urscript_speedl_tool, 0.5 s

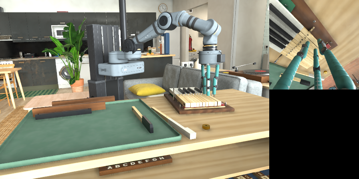R 355 232 952, 0 100 -5, 100 0 5, 36. Base. Camera 303, -1 21 98, 100 4 0

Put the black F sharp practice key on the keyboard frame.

speedl(in_tool([-0.038, -0.157, -0.022, 0.02, 0.05, 0.38]), a=5)
rq_move(184)
set_base([0.000, 0.000, 0.000])
